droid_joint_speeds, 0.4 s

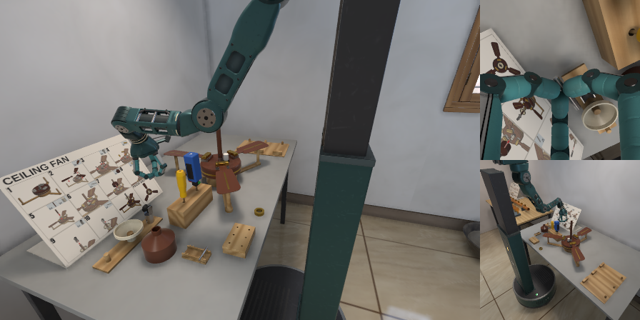R joints -14 23 71 -37 -90 -111, 500 40 864, -15 -3 -99, -51 86 5, 4, tips 0 -9 135, 11 6 136, -7 4 136. Torso joints 776. Base. Camera -65 596 1249, 34 -85 -41, -93 -36 -3

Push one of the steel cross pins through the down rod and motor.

[0.51, 0.23, -0.27, 0.03, 0.19, -0.47, 1.00, 0.000, 0.000, 0.000, 0.000, 0.000, 0.000, 0.000, 0.000, 0.000, 0.000, 0.000, 0.000, 0.000]
